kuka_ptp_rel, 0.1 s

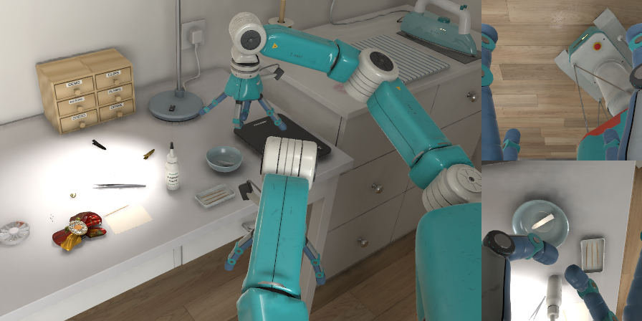R joints 116 82 -80 74 -74 107 116, 536 -447 138, 0 0 -100, 12 99 0, 13, tips 0 -13 111, 95 0 110, 0 13 111, -95 0 110. L joints 121 26 -58 85 -73 108 0, 418 -25 135, 0 0 -100, 0 -100 0, 126, tips 0 73 123, 73 0 123, 0 -73 123, -73 0 123. Torso joints 154. Camera 420 549 762, 9 -80 -59, -99 -15 6

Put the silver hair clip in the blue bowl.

END
